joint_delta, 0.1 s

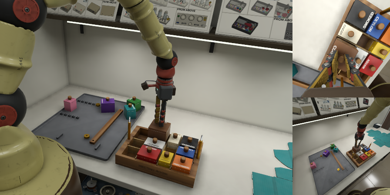R joints 1 22 34 85 0 39 35, 621 -7 1005, 0 -1 -100, -58 -81 1, 19. Torso joints 344. Base. Camera -55 -549 1545, 65 61 -45, 71 -70 6

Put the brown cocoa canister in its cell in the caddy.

R501504502499500495499481
